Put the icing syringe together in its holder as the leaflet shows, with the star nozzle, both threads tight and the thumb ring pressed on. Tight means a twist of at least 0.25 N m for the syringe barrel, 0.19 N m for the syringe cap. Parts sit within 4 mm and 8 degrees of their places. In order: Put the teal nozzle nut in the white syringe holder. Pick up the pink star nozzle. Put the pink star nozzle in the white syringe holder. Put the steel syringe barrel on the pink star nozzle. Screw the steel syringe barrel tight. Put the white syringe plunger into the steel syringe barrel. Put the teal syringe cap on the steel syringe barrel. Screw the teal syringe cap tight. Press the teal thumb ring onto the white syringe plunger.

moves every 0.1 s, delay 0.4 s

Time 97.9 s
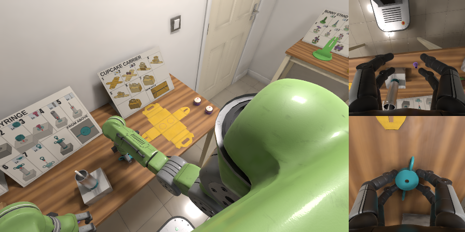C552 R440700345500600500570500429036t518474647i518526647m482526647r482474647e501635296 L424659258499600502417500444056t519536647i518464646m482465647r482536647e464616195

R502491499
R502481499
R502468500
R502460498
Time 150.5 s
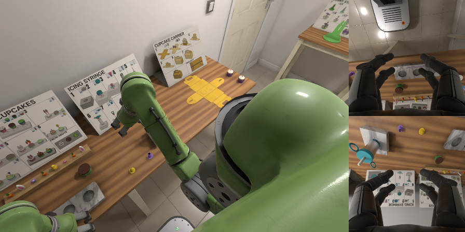C552 R457628343468591527436500423056t518464647i518536647m482536647r482464647e520618284 L424657258499600502417500444056t519536647i518464646m482465647r482536647e464615195

B498549499
B498544499
B498539499
B498533500
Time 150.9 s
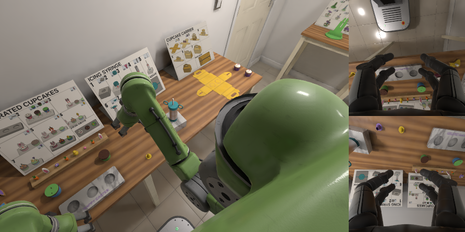C551 R457628344468591527436500423056t518464647i518536647m482536647r482464647e520618284 L425657258499600502417500444056t519536647i518464646m482465647r482536647e465615196

B499528500
B499522500
B499516499
B499510500
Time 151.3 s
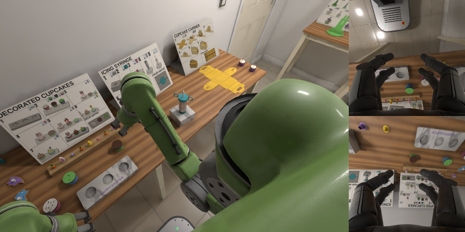C551 R457628344468591527436500423056t518464647i518536647m482536647r482464647e520618284 L425657258499600502417500444056t519536647i518464646m482465647r482536647e465615196

B501504500
B506502500
B514505500
B524509500
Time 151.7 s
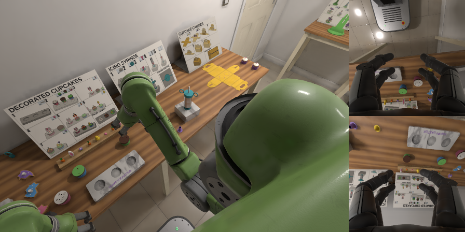C551 R458628344468591527436500423056t518464647i518536647m482536647r482464647e521618284 L425657258499600502417500444056t519536647i518464646m482465647r482536647e465615196

R495501502500500500500 B534513500
B542516500
B549519501
R497501500 B554520501
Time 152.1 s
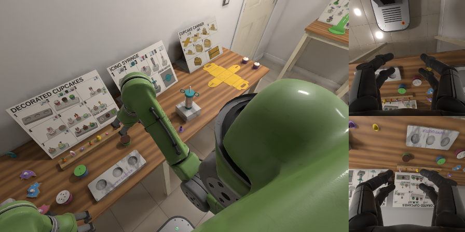C551 R457627344467591527436500423056t518464647i518536647m482536647r482464647e518618284 L424657258498600502417500444056t519536647i518464646m482465647r482536647e462615196

B558522500
B560522500
B560522500
B558522501
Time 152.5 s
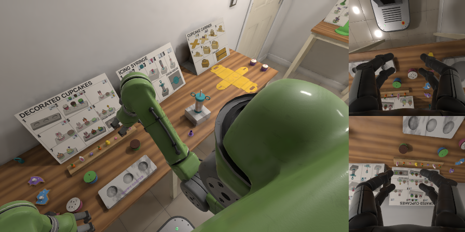C552 R457628344467591527436500423056t518464647i518536647m482536647r482464647e519618284 L424657258499600502417500444056t519536647i518464646m482465647r482536647e463615196

B555521501
B551519501
L502499498500500500500 B544517500
B537514500
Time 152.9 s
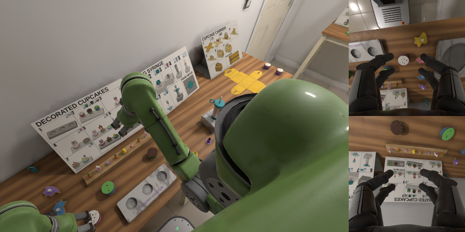C552 R457628343467591527436500423056t518464647i518536647m482536647r482464647e520618284 L424657258499600502417500444056t519536647i518464646m482465647r482536647e464615195

B528510500
B519507500
B509504500
hold
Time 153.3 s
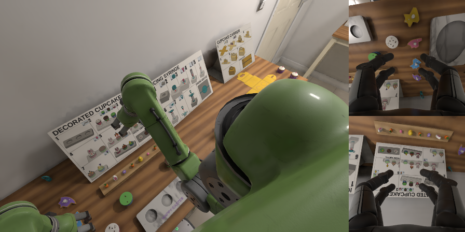C552 R458628343468591527436500423056t518464647i518536647m482536647r482464647e521618283 L425657257499600501417500444056t519536647i518464646m482465647r482536647e465615194

hold
hold
hold
hold
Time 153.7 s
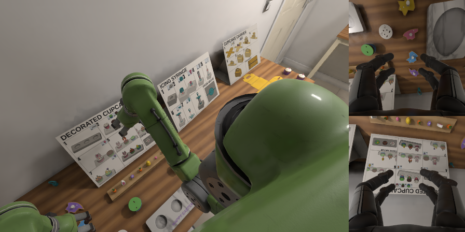C552 R458628343468591527436500423056t518464647i518536647m482536647r482464647e522618282 L425657257499600501417500444056t519536647i518464646m482465647r482536647e466615194

hold
hold
hold
hold
